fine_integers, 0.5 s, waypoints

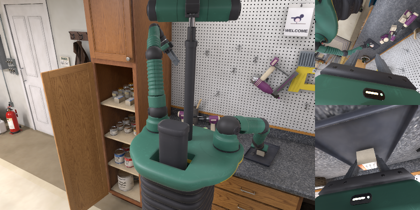R 726 -336 945, 71 -12 -69, 16 99 0, 55. L 424 257 1637, 17 -55 -82, 95 30 0, 57. Base. Camera -986 -397 1989, 80 46 -39, 49 -87 -2
72550,-33572,94526,1848,23264,-839,5488,42389,25665,163742,15450,20965,-4829,5745,0,0,0

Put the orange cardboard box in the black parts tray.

72491,-33558,94001,1845,23244,-846,4996,42332,25686,163751,15459,20970,-4817,5745,8,-17,-1
